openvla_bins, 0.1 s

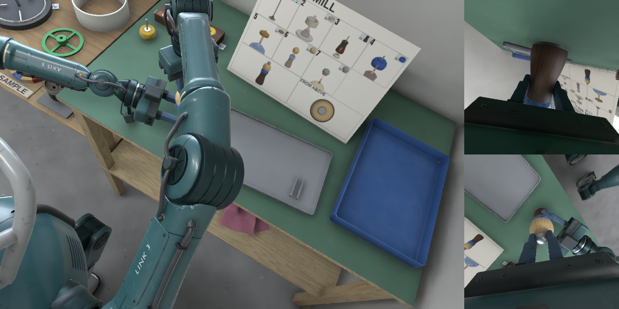R -100 -152 723, -15 44 89, -83 44 -36, 22. L -114 -103 819, 91 31 27, 16 -87 46, 43. Base. Camera 762, 15 -44 -88

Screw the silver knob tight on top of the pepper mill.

128 128 128 128 128 128 85 128 128 128 128 128 128 80 128 128 128
